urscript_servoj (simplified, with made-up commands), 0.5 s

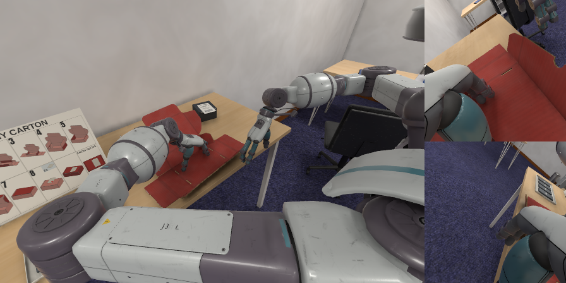R joints 105 58 -88 121 101 -56 -38, 542 -112 887, -3 -3 -100, -8 100 -2, 119, tips 21 -14 152, 30 130 153, 5 130 154. L joints 106 47 -92 97 105 -49 -43, 717 106 842, 0 -2 -100, -14 99 -2, 119, tips 21 13 152, 30 -130 153, 6 -131 155. Torso joints 421. Base. Camera 144 453 1480, 62 -48 -62, -62 -78 -1
right: servoj([1.8315, 1.0105, -1.5438, 2.1169, 1.7631, -0.9829, -0.6619])
right: rq_move(0)
right: set_thumb([0.021, -0.014, 0.152])
right: set_index([0.030, 0.130, 0.153])
right: set_middle([0.005, 0.130, 0.154])
left: servoj([1.8550, 0.8275, -1.6081, 1.6910, 1.8413, -0.8563, -0.7498])
left: rq_move(0)
left: set_thumb([0.021, 0.013, 0.152])
left: set_index([0.030, -0.130, 0.153])
left: set_middle([0.006, -0.131, 0.155])
set_torso([0.421])
set_base([0.000, 0.000, 0.0000])

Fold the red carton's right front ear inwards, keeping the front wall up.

right: servoj([1.8131, 0.9691, -1.5502, 2.1231, 1.7056, -0.9500, -0.6377])
right: set_index([0.030, 0.130, 0.154])
right: set_middle([0.006, 0.130, 0.154])
left: servoj([1.8092, 0.8107, -1.6051, 1.6548, 1.8277, -0.8285, -0.7831])
left: set_thumb([0.022, 0.013, 0.152])
left: set_middle([0.005, -0.131, 0.155])
